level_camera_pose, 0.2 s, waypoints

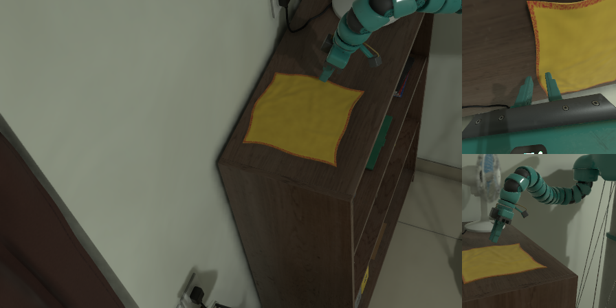R 38 1324 1146, -40 91 9, -36 -7 -93, 26. Camera 1358, -13 81 57, 99 16 0
R509831536460591509464493407026

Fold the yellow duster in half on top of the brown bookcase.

R509831536461592509464494407026
